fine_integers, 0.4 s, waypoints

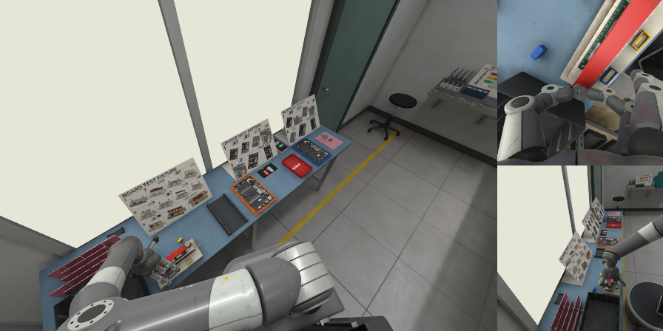R 328 499 91, 0 0 -100, -60 -80 0, 19, tips 0 -23 157, 30 97 176, 0 20 160, -30 99 175. Base. Camera 14 134 1063, 62 -19 -76, -29 -96 0
32825,49924,9076,-29760,9930,-45,1908,0,-2252,15663,3034,9685,17588,0,1985,15957,-3034,9894,17510,0,0,0

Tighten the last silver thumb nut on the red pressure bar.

32782,50031,9071,-28746,12607,-63,432,0,-744,14871,3034,9645,17607,0,-838,14249,-3034,9879,17519,-13,3,5
